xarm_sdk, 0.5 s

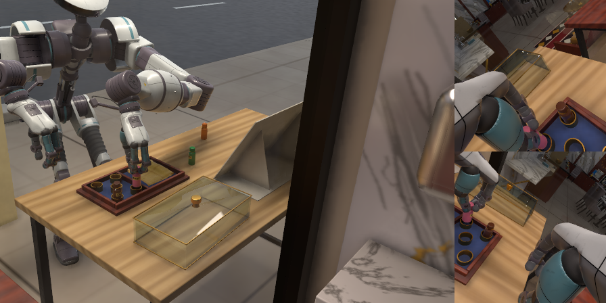R 787 -343 163, 0 0 -100, 96 29 0, 38, tips 21 29 153, 30 87 154, 5 87 154. L 858 -99 106, 0 0 -100, -100 0 0, 7, tips 22 -42 153, 30 -66 154, 6 -74 155. Camera 2057 -652 803, -72 54 -43, 57 82 7
right.set_servo_cartesian([787.1, -343.2, 163.2, 179.7, 0.0, 107.1])
right.set_gripper_position(268)
right.move_thumb(21.2, 29.3, 153.3)
right.move_index(30.1, 87.2, 154.4)
right.move_middle(5.4, 87.2, 154.0)
left.set_servo_cartesian([857.6, -98.7, 105.7, 179.9, 0.1, -90.1])
left.set_gripper_position(53)
left.move_thumb(21.8, -42.0, 152.7)
left.move_index(29.5, -65.7, 153.9)
left.move_middle(5.6, -74.0, 154.8)

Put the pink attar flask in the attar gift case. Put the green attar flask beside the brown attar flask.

right.set_servo_cartesian([787.1, -343.2, 163.1, 179.7, 0.0, 107.1])
right.move_thumb(21.4, 28.6, 153.2)
right.move_index(30.1, 87.9, 154.3)
left.set_servo_cartesian([857.9, -98.7, 92.1, 180.0, 0.1, -90.1])
left.set_gripper_position(0)
left.move_thumb(20.8, -49.4, 150.6)
left.move_index(29.1, -65.3, 153.4)
left.move_middle(6.2, -66.9, 151.7)
